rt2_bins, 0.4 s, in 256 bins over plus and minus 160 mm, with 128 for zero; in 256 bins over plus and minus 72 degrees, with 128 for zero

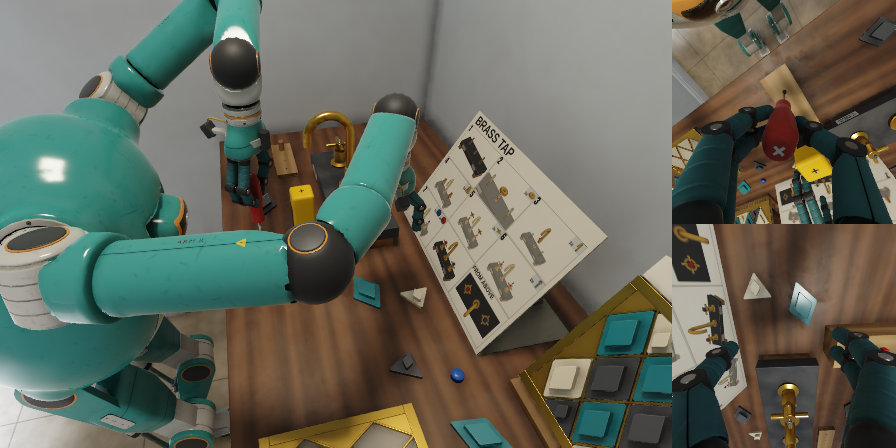R 557 -78 151, 0 0 -100, -100 -1 0, 104, tips 0 -61 146, 12 60 147, -12 60 147. L 322 -14 232, -3 -1 -100, 58 81 -3, 18, tips 0 17 145, 12 -19 147, -12 -16 146. Base. Camera 342 -656 692, 15 74 -65, 98 -21 -2

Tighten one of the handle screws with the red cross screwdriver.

0 128 128 128 128 128 128 45 128 128 128 128 128 128 128 128 128 129 127 136 128 128 128 249 128 128 128 128 128 128 128 128 128 128 128 128
